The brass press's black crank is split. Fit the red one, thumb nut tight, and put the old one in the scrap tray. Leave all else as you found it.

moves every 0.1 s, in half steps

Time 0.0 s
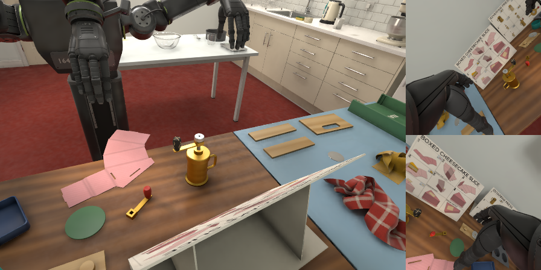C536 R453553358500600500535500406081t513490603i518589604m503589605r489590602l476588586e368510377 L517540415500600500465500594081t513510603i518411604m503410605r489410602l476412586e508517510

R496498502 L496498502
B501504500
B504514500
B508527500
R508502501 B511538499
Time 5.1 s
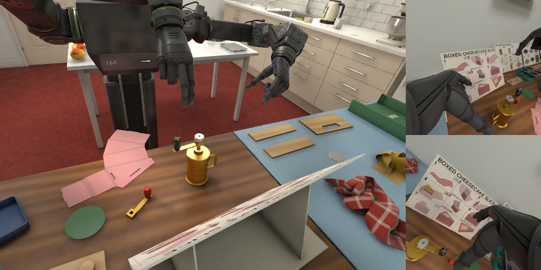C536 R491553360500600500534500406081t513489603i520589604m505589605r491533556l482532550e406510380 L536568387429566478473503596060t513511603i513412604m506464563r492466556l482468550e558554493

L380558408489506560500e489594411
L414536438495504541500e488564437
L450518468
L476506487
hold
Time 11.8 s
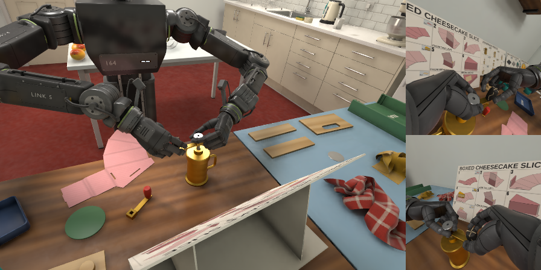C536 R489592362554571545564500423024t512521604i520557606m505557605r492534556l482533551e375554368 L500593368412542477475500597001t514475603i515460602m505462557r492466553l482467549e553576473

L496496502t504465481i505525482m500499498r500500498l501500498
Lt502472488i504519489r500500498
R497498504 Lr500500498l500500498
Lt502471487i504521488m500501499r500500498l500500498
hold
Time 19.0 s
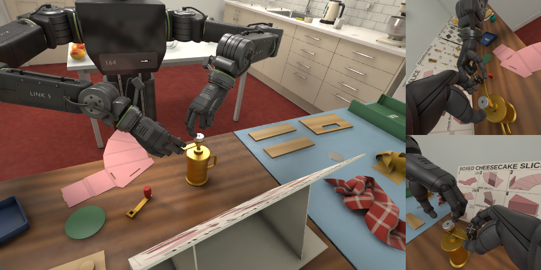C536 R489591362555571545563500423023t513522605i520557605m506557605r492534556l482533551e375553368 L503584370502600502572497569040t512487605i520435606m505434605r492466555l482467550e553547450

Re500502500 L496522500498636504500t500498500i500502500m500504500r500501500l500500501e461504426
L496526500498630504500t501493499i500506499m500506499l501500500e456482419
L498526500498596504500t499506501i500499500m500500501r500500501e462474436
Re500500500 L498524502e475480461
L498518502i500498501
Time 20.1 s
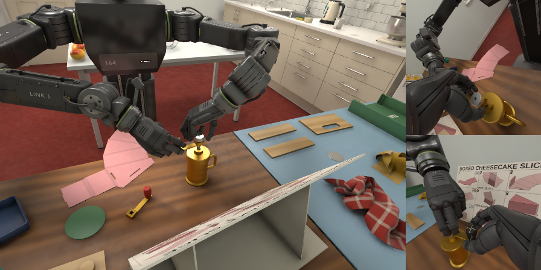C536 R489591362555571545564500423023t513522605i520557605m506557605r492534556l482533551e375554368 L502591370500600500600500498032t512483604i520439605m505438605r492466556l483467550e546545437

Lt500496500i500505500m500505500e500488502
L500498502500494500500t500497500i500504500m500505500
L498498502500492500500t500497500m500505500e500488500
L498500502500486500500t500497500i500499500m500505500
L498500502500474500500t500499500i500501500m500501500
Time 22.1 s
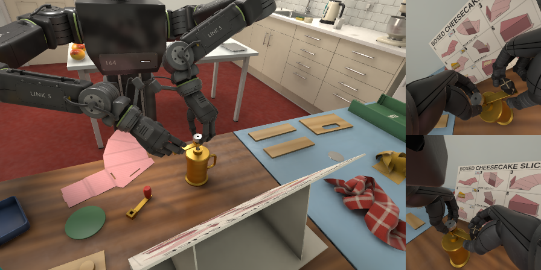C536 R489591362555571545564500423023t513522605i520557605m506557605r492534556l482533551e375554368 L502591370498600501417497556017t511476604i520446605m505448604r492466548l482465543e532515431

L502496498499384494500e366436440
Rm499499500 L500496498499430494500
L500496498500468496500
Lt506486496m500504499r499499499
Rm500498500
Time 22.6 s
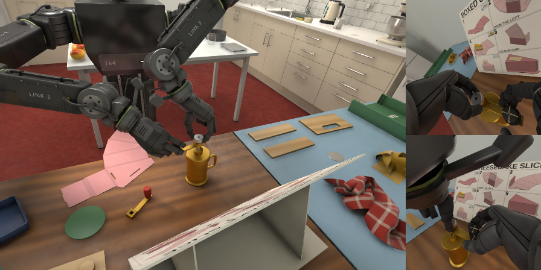C536 R488591362555571545564500423023t513522605i520557605m505558605r492534556l482533551e375554368 L502591370500600500400500508017t511476604i520446606m505448604r492465547l482465543e516506424

hold
Lt505488497i498507498
L500500500500502500500t502495499i499503499m500502499
L502498500500506500500t499500500i500499500m500499500
Rm500498499 L502498502500518500500t500501500e497488506
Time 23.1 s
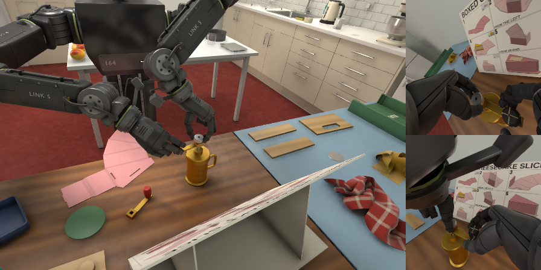C536 R488591362555571545564500423023t513522605i520557605m505557606r492534556l482533551e375554368 L502591370500600500400500509019t511478604i520445606m505448605r491464547l482465543e516506424

L500498502500536498500t500501500i500498500m500498500
Rm500499500 L498498500500570498500t501502500i500498500m500497500
Rm500501500 L498500502500604500500t501504500i500495500m500495500r500500501
L498500502500630502500t502506500i500493500m500491500l500501503e609524567
L497500506502644502500i500495500m500493500r500502505e647570583
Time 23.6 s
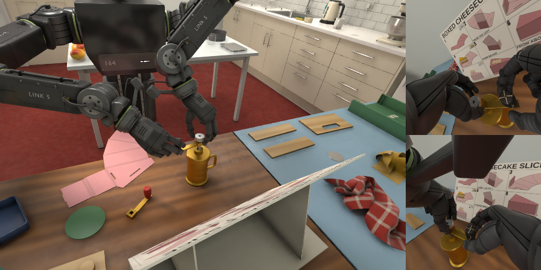C536 R488591362555571545564500423023t513522605i520557605m505557605r492534556l482533551e375554368 L502591369500600501417500555030t512482604i520440606m505441605r491464547l482466544e523504430

L497498506500650502500t501502500m500496500r500501503l500501505e663610595
L501498506498652500500r500501505e641614598
L505498505496648500500t500499500r500501504l501501503
L505498505496642500500r500501504l501501502
L504496503496636500500r500500502l501500501
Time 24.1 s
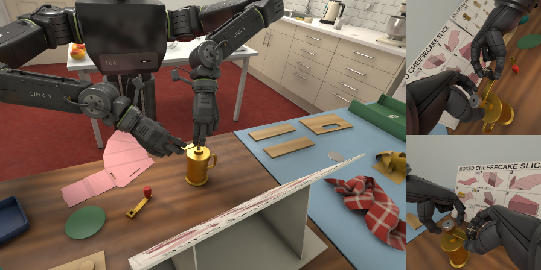C536 R489591362555571545563500423023t513522605i520557605m505557605r492534556l482533551e375554368 L502591370501600503503497600035t513484604i520437606m505437605r491466554l482467549e547521448

L504496500496630502500r500500501l500500501e529554525
L504496498497628504500
L502496498497634504500
L500496500499644506500
L498496502499650506500e473564427
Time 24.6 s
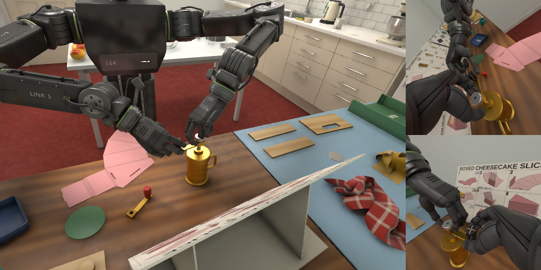C536 R489591362555571545563500423023t513522605i520557605m505557605r492534556l482533551e375554368 L503591370503600502574496567034t513484604i520437606m505437605r491466555l482467550e551533448

L494494503501644508500
L494494503501604508500
L494496503501560506500
hold
hold
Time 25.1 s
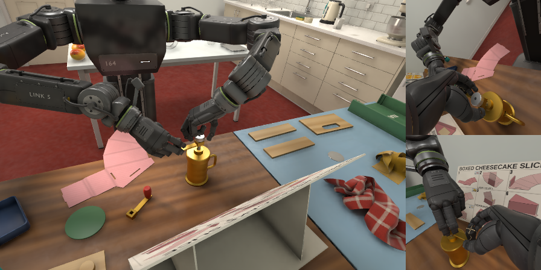C536 R489591362555571545564500423023t513522605i520557605m505557605r492534556l482533551e375554368 L503591370500600500600500498034t513484604i520437606m505437605r491466555l482467550e546539438

L498498502
hold
Lt500497500i500505500m500503500
L498498502500498500500t500495500i500506500m500505500
L498498502500496500500i500506500
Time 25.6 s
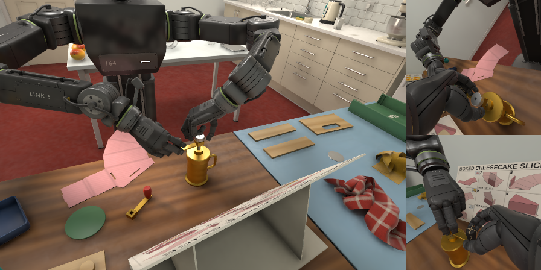C536 R489591362555571545564500423023t513522605i520557605m505557605r492534556l482533551e375554368 L503591370500600500600500497029t513482604i520441606m505440605r491466555l482467550e546539437

L498498502500494500500t500496500i500507499m500505500
L498500502500492500500t500496500i500506499m500505500
L498500502500492500500i500501500m500505500
L498500502500486500500t500501500m500505500
L498498502500474500500t500499500i499501500m500501500
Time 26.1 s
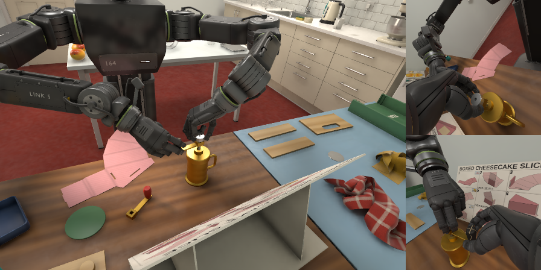C536 R489591362555571545564500423023t513522605i520557605m505557605r492534556l482533551e375554368 L503591370500600500600500503021t512479605i520445606m505446605r491466555l482467550e547539438

L498498502500454500500t501493499i499505499m500502499l501500499
L498500502500418498500t501487497i499507498m500504498r500500498l501500498e526474549
L498500502498388498500t502486496i499507498m500505498
L498498502498372500500t503486496i499507498m499506498r500500497l501500498
L496498502496368502500t503486496i499508498l501500498e508428547
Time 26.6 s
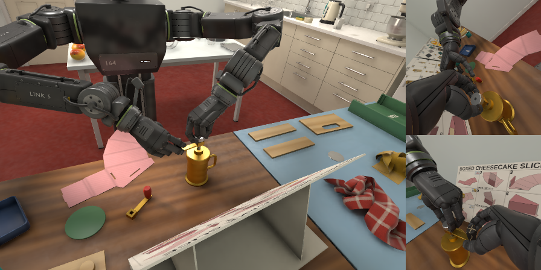C536 R489591362555571545564500423023t513522605i520557605m505557605r492534556l482533551e375554368 L503591370502600501584497555018t512477604i520446605m505446605r491466553l482467548e551534448

L496498502496372502500m499506497r500500498e500438530
L494498503496374502500r500500498l500500498e495462511
L494498501496372502500m500505498r500500498l500500498
L496496497494364501500
L498496496494356499500r500500498l500499498
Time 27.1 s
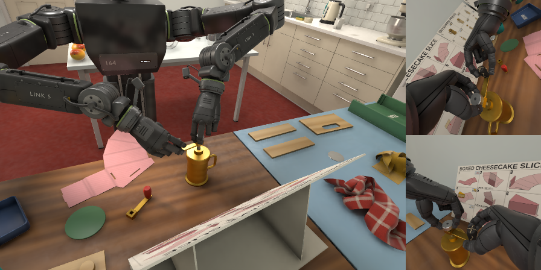C536 R489591362554571545564500423023t513522605i520557605m505558605r492534556l482533551e375554368 L503591371500600503511497599018t511477604i521446605m505446605r492467550l482467545e550526450

L497496494494352499500e444476416
L497496494496350497500e413446400
L498498496498350496500e379414396
Rm500499500 L500498498497350494500t505486496r500499499l500499499e351400399
L500498500499350494500e332404409
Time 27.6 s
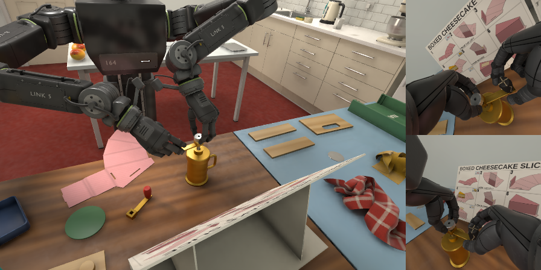C536 R489591362554571545564500423023t513522605i520557605m505558605r492534556l482533551e375554368 L502591370498600501422497562018t510477604i520447605m505447604r492466548l482466544e534514433

L502496500499368494500e347428430
L500496498499412494500
L500496498500454496500r500499499
Rm500498500 L500498500500482498500
hold
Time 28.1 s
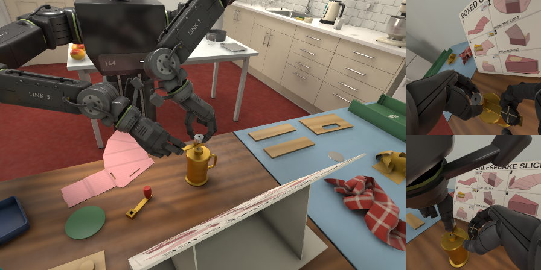C536 R488591362555571545564500423023t513522605i520557605m505558606r492534556l482533551e375554368 L503591369500600500400500509018t511477604i520447605m505447605r492465547l482465543e515505424

hold
hold
hold
Rm500498499 L500498500500502500500t503492498i499504498m500503499r500499500
L500498500500508500500t500499500i500501500m500501500r500499500
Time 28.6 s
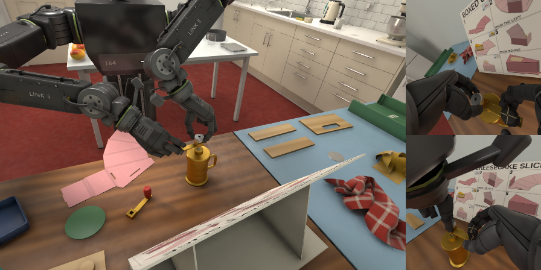C536 R488591362555571545564500423023t513522605i520557605m505557605r492534556l482533551e375554368 L503591370500600500400500508019t511478604i520446605m505447605r492464547l482465543e515505424

L500498500500522500500t500501500i500499500m500499500r500501500
L498498502502542500500t500501500i500498500m500498500r500501500
L498500502502576500500t501501500i500497500m500497500e532484532
Rm500501500 L498500502502610500500t501502500i500497500m500497500e566494550
L497500504500634500500t502506500i500492500m500493500r500500502l500501502e615532569
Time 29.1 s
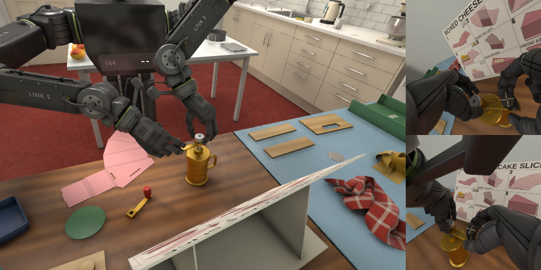C536 R488591362555571545564500423022t513522605i520557605m505556605r492534556l482533551e375554368 L503591369500600501413499550026t511481604i520443605m505443605r492465547l482465543e520503428

L497498506500646500500t502506500i500494500r500501505l500501504e653578586
L499498506498650500500t501503500r500501504e659610596
L503498506498652500500e639618600
L505498505498648500500t500499500r500500502l500500501
L505498505498644500500m501500500l500500501
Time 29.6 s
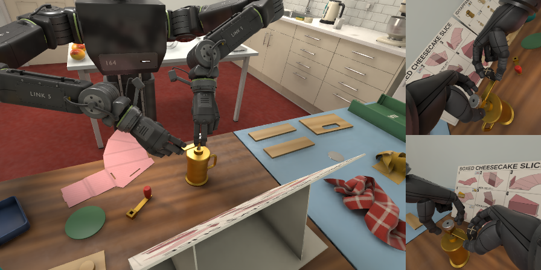C536 R489591362555571545563500423023t513522605i520557605m505557605r492534556l482533551e375554368 L502591370501600503497497600035t512485604i520437605m505438605r492466552l482466547e546520445

L502496504496636502500l500500501
L502496498497630504500r500500503l501501503
L502494496497628504500
L502496498497634504500l500500501e505572473
L500496500499644506500l500500501
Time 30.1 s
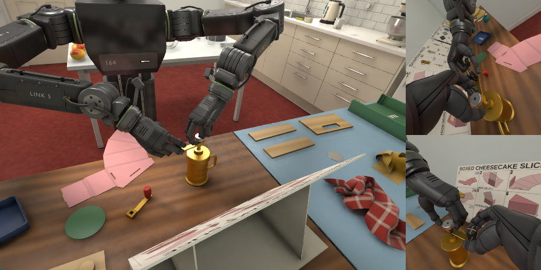C536 R489591362555571545563500423023t513522605i520557605m505557605r492534556l482533551e375554368 L503591370503600502577496564034t512484604i520437605m506438605r492466555l482467550e551530450

L498496502499650508500
L494496503501636508500e458544416
L494496503501594508500
L494496503501552506500
hold
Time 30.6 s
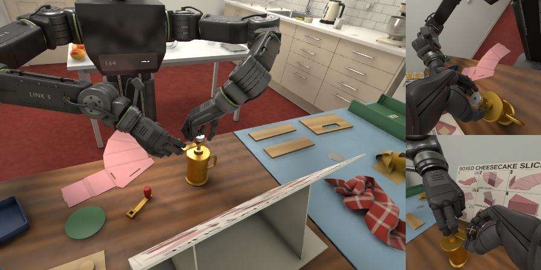C536 R489591362555571545564500423023t513522605i520557605m505557605r492534556l482533551e375554368 L503591370500600500600500499034t512484604i520437605m506438605r492466556l482467550e546538438

hold
hold
hold
L498498500500498498500t500496500i499505500m500504500
L498498502500496498500t500495500i499506500
L498498502500494500500t500495500i500506500m500504500
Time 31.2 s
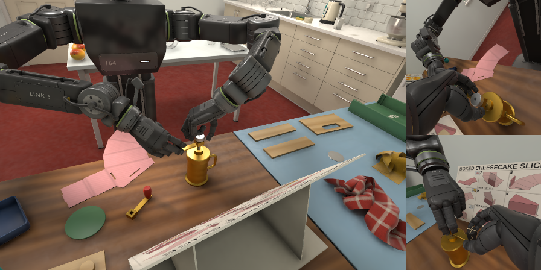C536 R489591362555571545564500423023t513522605i520557605m505557605r492534556l482533551e375554368 L503591370500600500600500498028t513482604i520441606m506440605r492466556l482467550e546538437

L498498502500492500500t500496500i500506500m500504500
L498498502500492500500t500496500i500506500m500504500
L498498502500488500500t500496500i500506500m500504500
L498498502500474500500t500501500i500501499m500505500
L498500502500456500500t500497499i499504499m500501500
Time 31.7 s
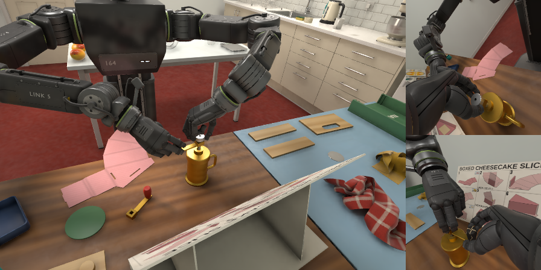C536 R489591362555571545564500423023t513522605i520557605m505557605r492534556l482533551e375554368 L503591370500600501600500506021t512479605i520446606m506445605r492466556l482467550e547538439

L498500500500422498500t501491498i499506498m499503499r500500499l500500498e526482547
L500500502498392498500t502484496i499508498m499505498r500500497
L500498500498372500500t502484495i499509497m499506497l501500498e522440562
L498498500496368500500t502485496i498510497m500507497l501500498
L496498500496372502500r500500498e498430531
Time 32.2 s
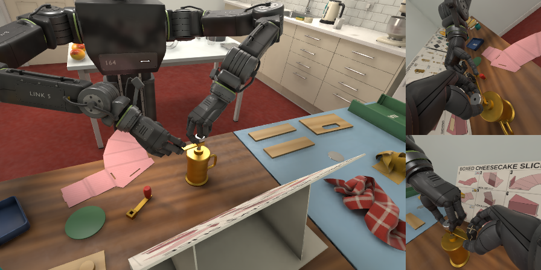C536 R489591362555571545564500423023t513522605i520557605m505557605r492534556l482533551e375554368 L503591370502600502573497568018t512476604i521447606m505445605r492466553l483467548e551530449

L494498503496378502500r500500498l500500498e495460513
L496498500496376502500r500500498l500500498
L498498498496368502500
L498496496494358501500r499500498l500500498
L498496496494352499500e446476422
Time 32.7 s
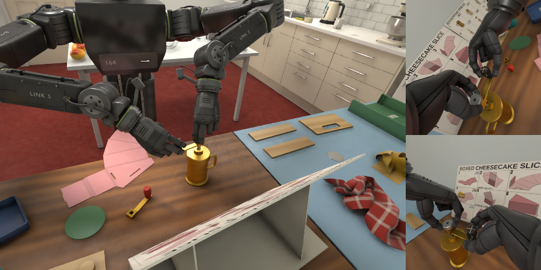C536 R489591362555571545564500423023t513522605i520557605m505557605r492534556l482533551e375554368 L502591370500600503495497600018t512477604i520448605m506445605r492466550l482467545e549524448

L498498496494350499500e418452405
L498498498496350497500t504485496i499508498r500499498l500499499e383420397
L500498500498350496500e353404401
L502498500499348494500e334408409
L502496500499362494500e354440425
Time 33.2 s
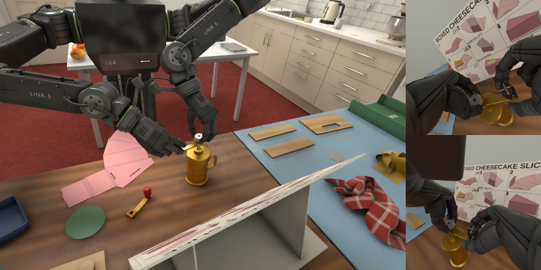C536 R489591362555571545564500423023t513522605i520557605m505557605r492534556l482533551e375554368 L502591370498600501418498558018t511477604i521448606m506446605r492466548l482466544e528510430

L500496500500402496500
Rm500499500
hold
hold
hold
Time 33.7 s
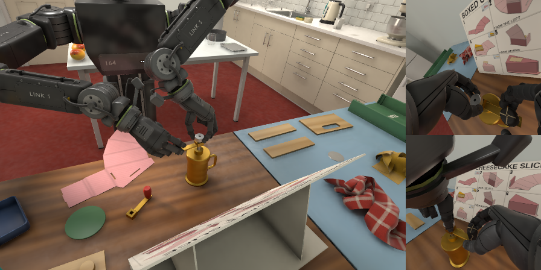C536 R489591362555571545564500423023t513522605i520557605m505558605r492534556l482533551e375554368 L503591369500600500400500509018t512477604i521448606m505446605r492466548l482466544e516506424

L498498502502498500500
Rm500499500
Lt505484495i498508497r500499499l500499499
L500500502500500500500t503490497i498505498m500505498
L500498502500504500500t501498500i500501500m500501500r499500500l500500501
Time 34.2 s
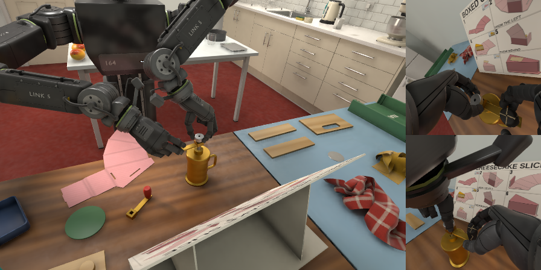C536 R489591362555571545564500423023t513522605i520557605m505557605r492534556l482533551e375554368 L503591369500600500400500508018t512477604i520448606m506446605r492465547l482465543e516506424

L500498502500510500500t500501500i500499500m500499500r500501501l500501501e496494502
L498498502500524500500t500501500m500498500e497486508
L498498500500546500500t500501500i500498500m500498500
L498498502500584500500t500502500i500497500m500497500
L498500504500616500500t500506500i500491500m500493500r500500501l501500501e579502555
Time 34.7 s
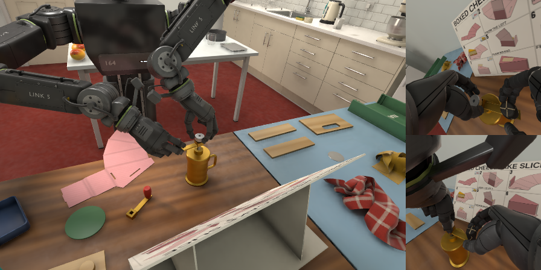C536 R488591362555571545564500423023t513522605i520557605m505557605r492534556l482533551e375554368 L502591369500600501405500530023t512480605i521446606m506443605r492466548l481466544e517504426

L497500506500638500500t501505500i500491500m500494500r500500503l500500502e626542574
L497500506500648502500t501503500i500494500m500497500l500500502e656588588
L499498506500650502500r500500505e657618598
L502498504498650500500l501502503
L505498505496644500500r500500504l501501503
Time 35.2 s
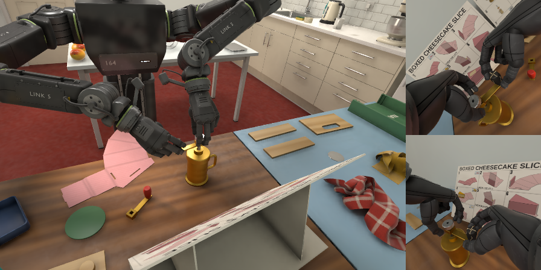C536 R489591362555571545563500423022t513522605i520557605m505557605r492534556l482533551e375554368 L502591370500600503471497596034t512484605i521437606m506438605r492466553l482467547e543517443

L505498505496640500500r500500502
L502496502496634502500e537548538
L502494498497630504500l500500501
L502496498497632504500
L502496498497638506500
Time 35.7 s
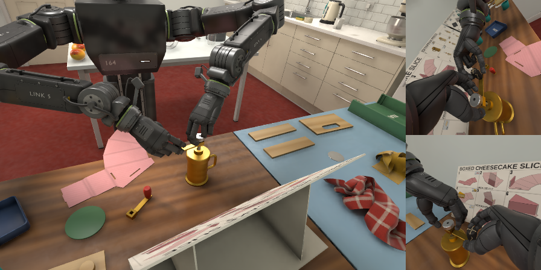C536 R489591362555571545563500423022t513522605i520557605m505557605r492534556l482533551e375554368 L503591370503600502559496581034t512484605i521437606m506438605r492466555l482468549e551527450

L500496502499646506500
L498496502501652508500e464560418
L494496503501630508500
L492494503501586508500
L494496503
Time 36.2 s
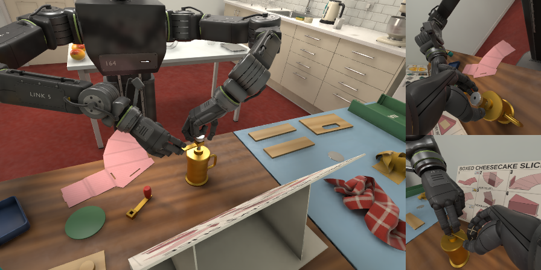C536 R489591362555571545563500423022t513522605i520557605m505557605r492534556l482533551e375554368 L503591370501600500600499504034t512484605i521437606m506438605r492466555l482468550e547539439

hold
L498498502500504500500
L498498502
hold
Lt500495500i499507499m500505500
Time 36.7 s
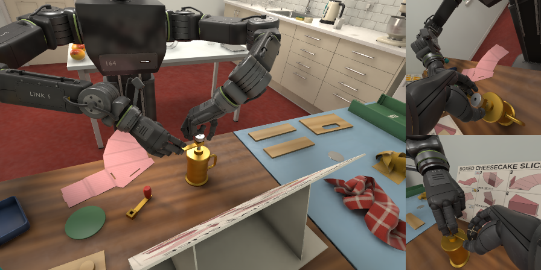C536 R489591362555571545564500423022t513522605i520557605m505557605r492534556l482533551e375554368 L503591370500600500600500497034t512484605i521437606m506438605r492466555l482468550e546539437

L498498502500496500500
Lt500495500m500505500
L498500502500494500500t500495500i500504500m500505500
L498500502500492500500t500496500i500504500m500505500
L500500502500490500500t500498500i500499500m500505500
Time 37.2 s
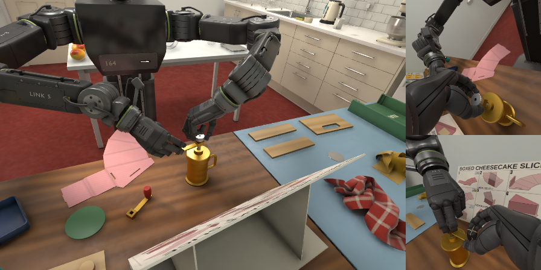C536 R489591362555571545564500423022t513522605i520557605m505557605r492534556l482533551e375554368 L503591370500600501600500500021t513478605i520445605m506445605r492466555l482468550e546539438

L500498502500482500500t500496499i500501500m500501499
L500500502500468498500t501490497i499503499m499503498r500500498l500499499
L498500502500440498500t501487496i499506498m499505497l501500498e520482536
L498498502498406498500t502491497m500505498r500500497
L496498502498380500500t502491498m500505499l501500498
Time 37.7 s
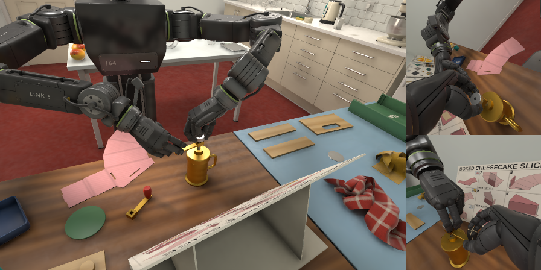C536 R489591362555571545564500423023t513522605i520557605m505557605r492534556l482533551e375554368 L503591370501600501596498529018t512476604i520445605m505446605r492466553l483467548e549537443

L496498502496370500500t502489498i499506499m500506499r500500498l500500498e517438556
L496498502496368502500t502487497i499507499m500506498r500500498
Rm500501500 L494498503496372502500t502486496m500506497r500500498l500500498e496448521
L494498501496374502500r500500498e494478501
L496498498496370502500i499507498r500500498l500499498
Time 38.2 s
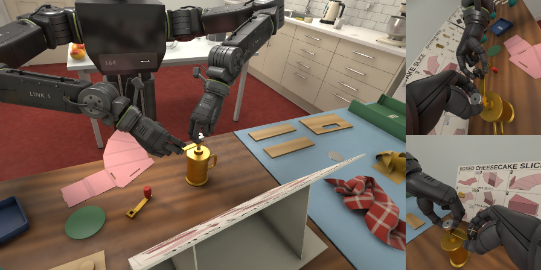C536 R489591362555571545564500423023t513522605i520557605m505558605r492534556l482533551e375554368 L503591371501600502538497592018t511476604i520445605m505446604r492466550l482467545e551526451

L498496496494362501500t503486496r500500498
Rm500499500 L497496494494354501500e455480429
L495496495494350499500e427450408
L498498496496348497500t504486496m499506498r500499499l500499499e391418396
L498498498497350494500e359396396
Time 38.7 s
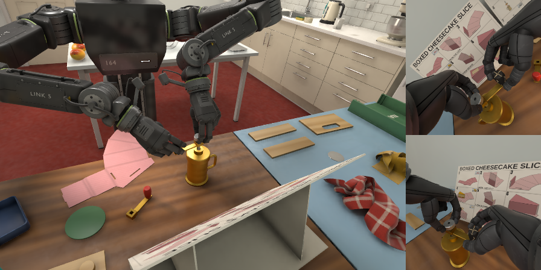C536 R489591362554571545564500423023t513522605i520557605m505558606r492534556l482533551e375554368 L502591370498600502446497584018t511476604i520446605m505446604r492466548l482466544e542520439

L500498498499348494500e335396403
L502496498499352494500e331416416
Rm500499499 L502496498499384494500r499499499l500499500
hold
L500498500500468498500
